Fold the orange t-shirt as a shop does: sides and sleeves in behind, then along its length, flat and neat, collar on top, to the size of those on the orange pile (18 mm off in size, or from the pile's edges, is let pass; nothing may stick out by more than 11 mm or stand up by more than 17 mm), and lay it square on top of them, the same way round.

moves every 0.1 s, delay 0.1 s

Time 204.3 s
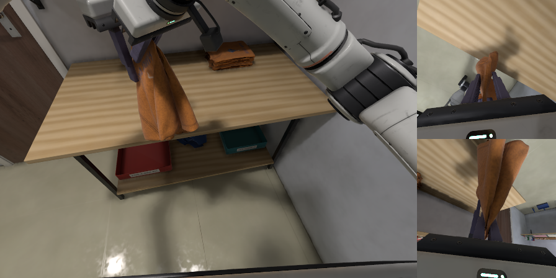C552 R461549344446570546436500424008e561541301 L458565350500600500564500577034e417520290 E497552

hold
hold
L500500500500500500504
hold
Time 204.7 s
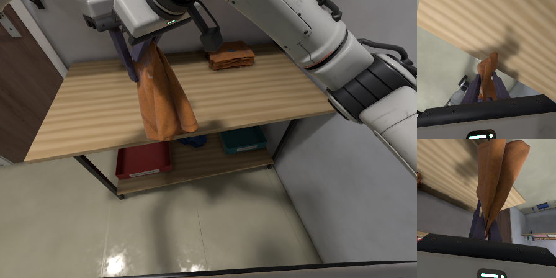C552 R461549344446570546436500424008e561541301 L458565350500600500564500577034e417520290 E497552

hold
L500500499500500500497
hold
L500500500500500500496
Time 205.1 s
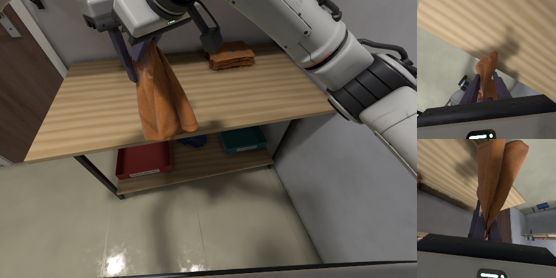C552 R461549344446570546436500424008e561541301 L458565349500600500564500577038e417520290 E497552

hold
hold
hold
hold
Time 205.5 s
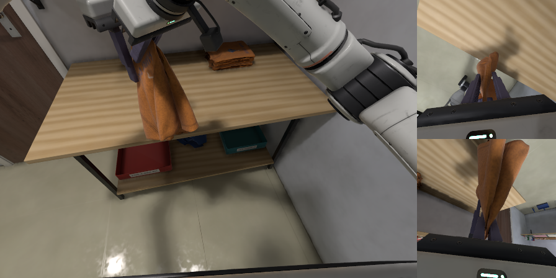C552 R461549344446570546436500424008e561541301 L458565350500600500564500577034e417520290 E497552

hold
L500500500500500500504
hold
hold
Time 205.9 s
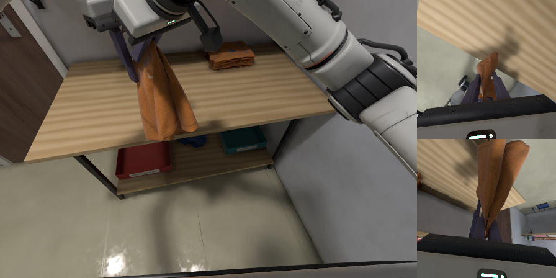C552 R461549344446570546436500424008e561541301 L458565350500600500564500577034e417520290 E497552

hold
L500500500500500500496
hold
hold
